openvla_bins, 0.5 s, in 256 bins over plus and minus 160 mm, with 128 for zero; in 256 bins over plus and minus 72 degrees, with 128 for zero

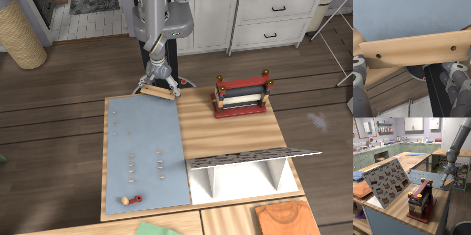R -74 -147 1292, 4 55 84, -89 -36 28, 132, tips 0 -89 177, 30 97 174, 0 66 182, -30 67 182. Base. Camera 1055, -4 -54 -84

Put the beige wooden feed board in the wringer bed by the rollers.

180 81 89 128 123 121 194 128 127 128 128 125 128 128 128 128 128 128 128 128 128 128
